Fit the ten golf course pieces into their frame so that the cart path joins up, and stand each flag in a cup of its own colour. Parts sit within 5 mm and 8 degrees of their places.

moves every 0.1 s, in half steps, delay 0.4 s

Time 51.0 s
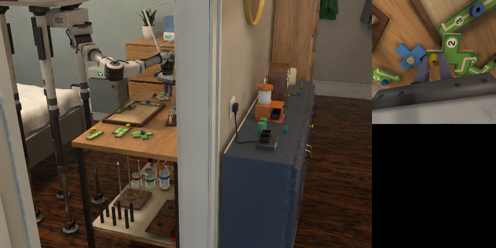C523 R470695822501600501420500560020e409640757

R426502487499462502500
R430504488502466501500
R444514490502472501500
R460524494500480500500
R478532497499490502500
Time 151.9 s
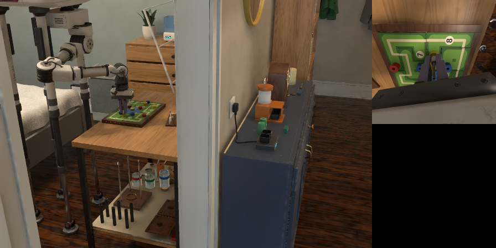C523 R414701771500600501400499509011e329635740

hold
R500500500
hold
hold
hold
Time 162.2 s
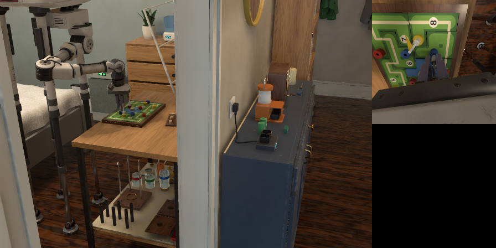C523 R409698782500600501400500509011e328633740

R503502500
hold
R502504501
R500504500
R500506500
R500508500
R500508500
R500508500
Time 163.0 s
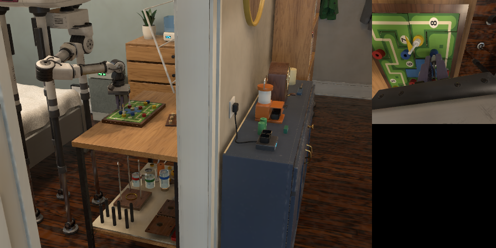C523 R409699782500600501400500509011e329634740

R500508500
R500508500
R500506500
R500504500
R500504500
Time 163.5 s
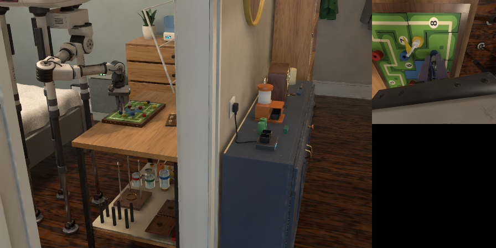C523 R409701782500600501400500509011e328634740

R500504500
hold
hold
R500500500500500500522
hold
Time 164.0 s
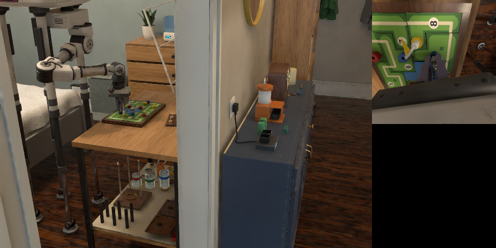C523 R409702782500600501400500509011e328635740

hold
hold
hold
hold
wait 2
R500492500
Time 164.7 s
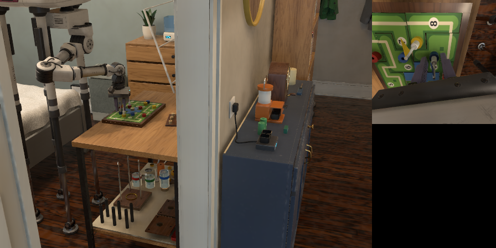C523 R409702782500600501400500509033e328635740

R500480500
R500464500
R498450499
R498434499e499462494
R503428500e505458493
R525440496
R551462494
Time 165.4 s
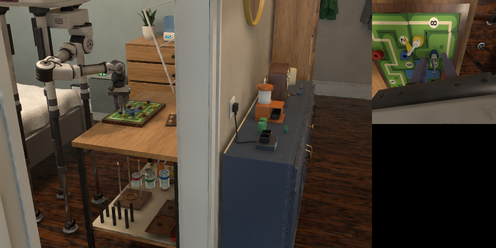C523 R409698782500600501400500509033e328634740

R573484490
R581496488
R582502487
R584504485
R584506485e574498498
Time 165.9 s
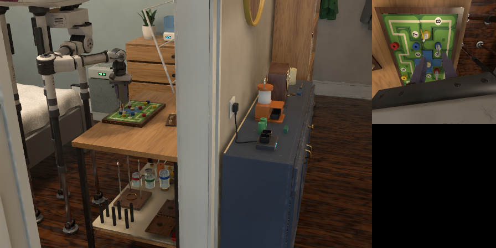C523 R414683781500600501400500509033e334626738

R581506486e572496501
R581506486e568498504
R584508485e570502508
R585506486
R582506487
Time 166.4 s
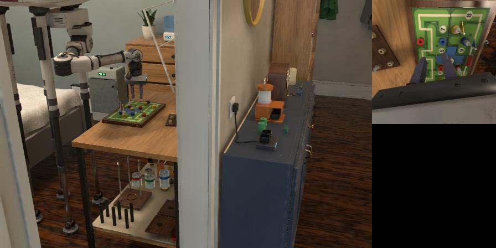C523 R435684778499600501400499509033e355626735

R582504487
R581502488
R581502488e564494520
R581502486
R582504484
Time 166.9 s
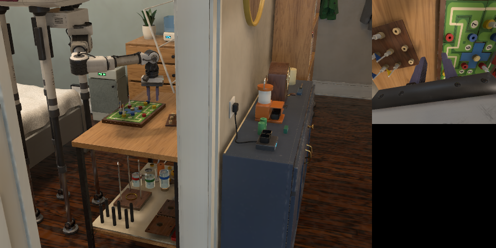C523 R457685774499600501400499509033e373626738

R584506485
R581510488
R573518490e559502534
R548540494e539512525
R519560497e517526514
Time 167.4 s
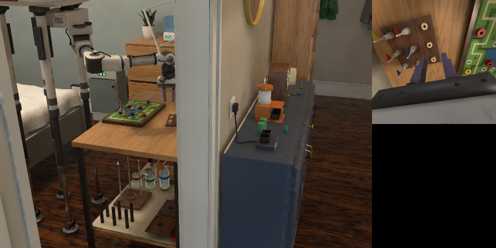C523 R478686770499600501400499509033e391626743

R506566499e503532507
R501558498e501526506
R500548500
R500534500
R498526499
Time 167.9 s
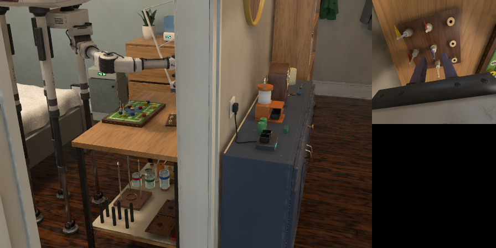C523 R493694768499600501400499509033e404629751

R498516499
R500508500500502500500
hold
hold
hold
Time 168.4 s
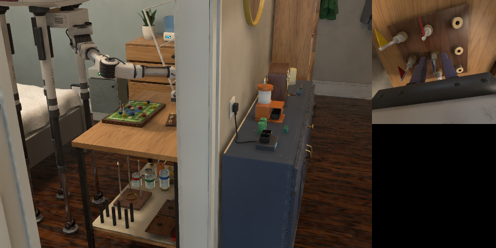C523 R493705768500600501400499509033e404635752

R500500500500500500496
R498500499
hold
R497500500500500500496
R499500502500500500496
R500500500500500500496
R501500498500500500496
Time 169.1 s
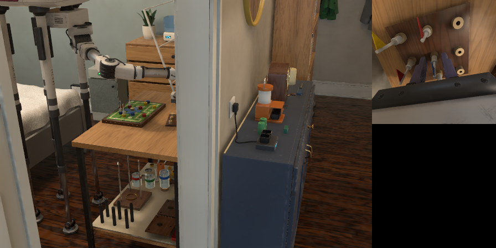C523 R493706768500600501401499510031e404635752

R500500500500500500496
R500500500500500500496
R500500500500500500496
R500500500500500500496
R500500500500500500496
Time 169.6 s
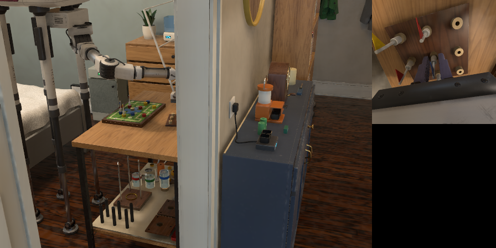C523 R493706768500600501401499510021e404636752

R500500500500500500497
R500500500500500500497
hold
hold
hold
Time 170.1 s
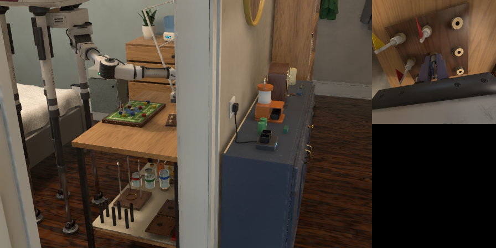C523 R493706768500600501401499510011e404636752

R500492500
R500482500
R500472500
R497466500
R484462501
R468462504e472478478
R445476508e456484469
R429492511e441496466
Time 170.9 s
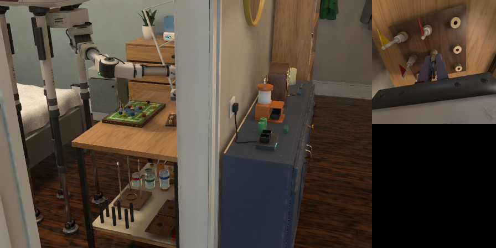C523 R492702768500600501400499510011e403634752

R422500511e435504467
R422498511e435502472
R420500510e435502474
R420502510e433502478
R417504511e432504479
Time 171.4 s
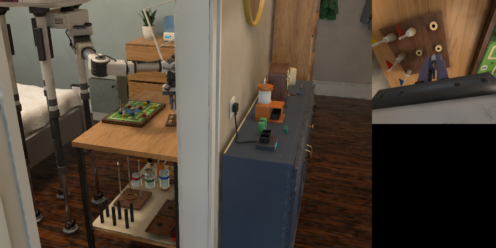C523 R480696770500600501400500510011e394631745

R417502511e429502483
R417502511e430502485
R419500512e430500488
R422502511e434500490
R424500511
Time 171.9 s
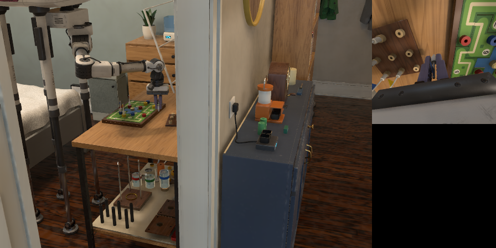C523 R459696773500600501400500510011e377631739

R433500509
R440500509
R449500506
R458500505
R468506504
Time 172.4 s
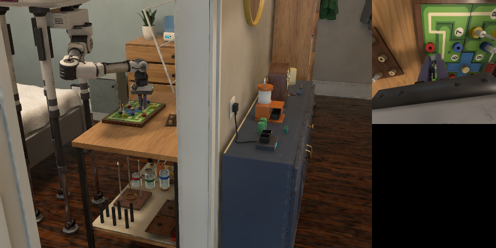C523 R439696776500600501401500510011e358631736

R476510503
R484512501
R492510501
R497506500
hold
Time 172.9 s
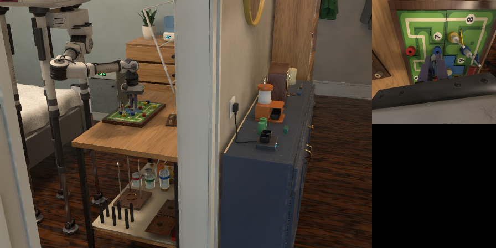C523 R427697777500600501400500510011e347632736

hold
R498500499
R500500497
R500502497
R501504498
R500506500
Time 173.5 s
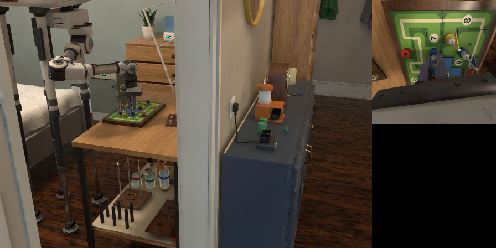C523 R426699778500600501400499510011e345633737

R500508500
R500508500
R500508500
R500508500
R500508500
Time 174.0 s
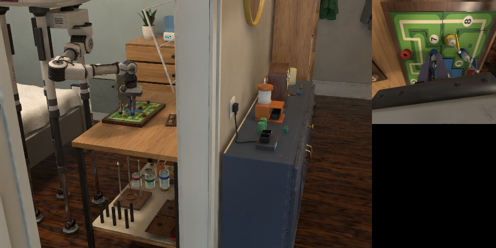C523 R426700777500600501400499510011e344633737

R500506500
R500506500
hold
R500504500
hold
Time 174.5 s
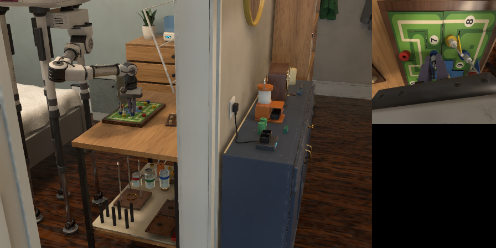C523 R426702777500600501401499510011e344634737

hold
hold
R500500500500500500522
hold
hold
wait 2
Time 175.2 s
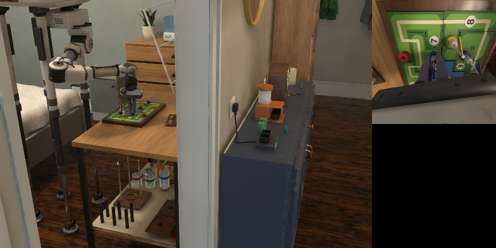C523 R426703777500600501401499510011e344635737

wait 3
R500490500
R499478502
R500464503
R500452503500498500500e503470495
R502434501
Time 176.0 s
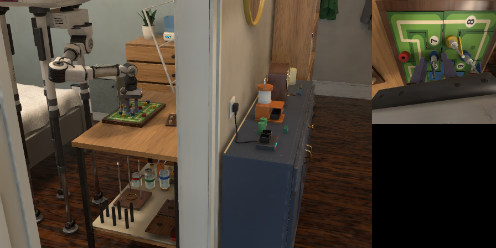C523 R426703777500600501401499510033e344635737

R503424500
R524440490
R548466480
R570488476
R580500473e566494500
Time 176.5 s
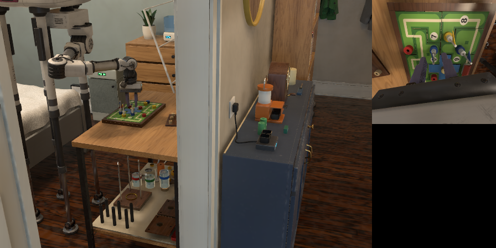C523 R426692778500600501400500509033e345629736

R583506472e569496502
R582506474e565498504
R582506474e568502508
R581504471
R579508470
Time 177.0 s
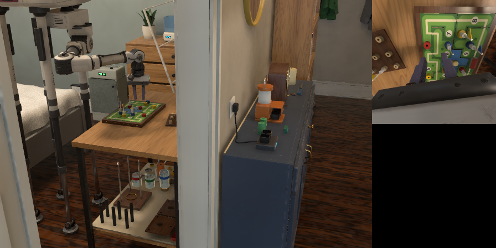C523 R439683773499600501400499509033e356625735

R579508470
R579508470
R581506471e564496520
R581504471e564492523
R581502471e567494527
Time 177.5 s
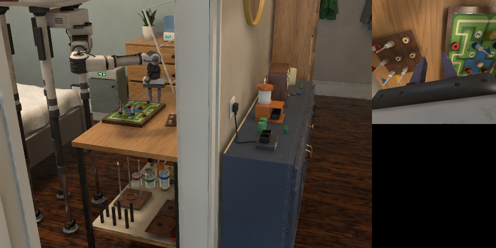C523 R460685765499600501400499509033e373625737

R580506473e566502531
R574516474e562506533
R549540483e543516525
R521562490
R506566495
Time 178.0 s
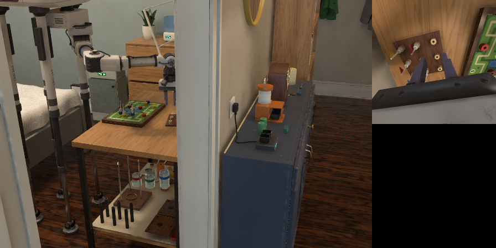C523 R480686758499600502400499509033e391625743

R502560497
R500548500
R500538500
R500526500
R500518500
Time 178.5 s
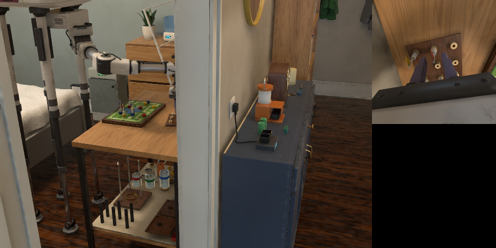C523 R491697754499600501400499509033e401630749

hold
hold
hold
R500500500500500500496
hold
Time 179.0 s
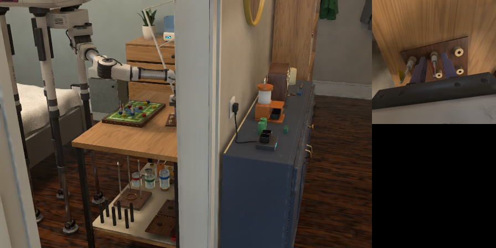C523 R491706754499600501400499509033e401635750

hold
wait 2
R500498500500500500496
hold
R500500500500500500496
hold
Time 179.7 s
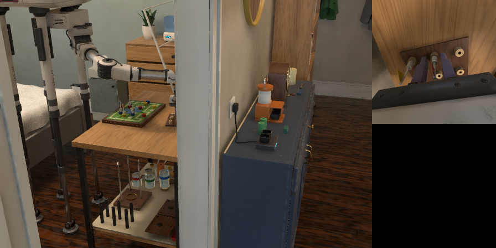C523 R491706754500600501400499509029e401635750

R500500500500500500496
hold
R500500500500500500496
hold
R500500500500500500497
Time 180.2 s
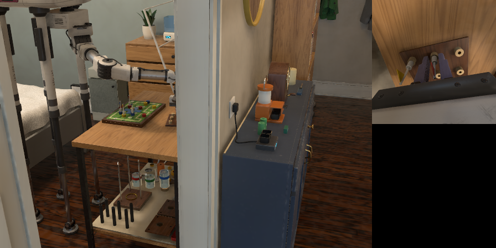C523 R491706754499600501400499509017e401635750

hold
R500500500500500500497
hold
hold
hold
